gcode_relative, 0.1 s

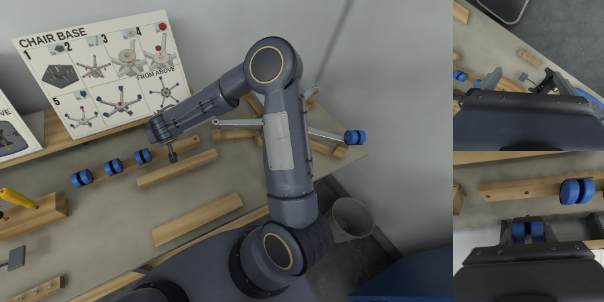R 571 -36 916, 62 1 -79, -1 100 0, 49. L 228 424 1083, 0 0 -100, -48 88 0, 110. Base. Camera 37 -30 1507, 51 -24 -82, -43 -90 0

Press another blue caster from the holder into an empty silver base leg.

T1 G91 G1 X-0.3 Y-9.5 Z2.2 A-0.1 B0.1 C-0.5 S39.7
